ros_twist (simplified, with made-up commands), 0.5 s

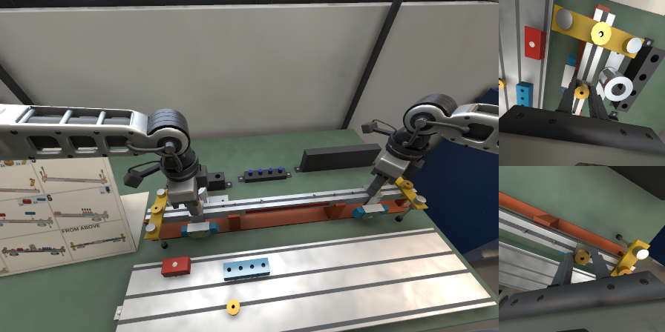R 387 -370 113, 0 0 -100, 60 -80 0, 33. L 389 90 112, 0 1 -100, 100 4 0, 25. Base. Head -7 46. Camera 120 -9 506, 69 -8 -72, -12 -99 0

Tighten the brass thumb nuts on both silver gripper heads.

right_twist: {linear: {x: -0.001, y: -0.001, z: 0.001}, angular: {x: 0.00, y: 0.00, z: 2.11}}
right_gripper: {position: 0.033}
left_twist: {linear: {x: 0.001, y: 0.002, z: 0.000}, angular: {x: 0.00, y: 0.00, z: -2.11}}
left_gripper: {position: 0.000}
cmd_vel: {linear: {x: 0.000, y: 0.000}, angular: {z: 0.000}}
head: {pan: 0.00, tilt: 0.00}
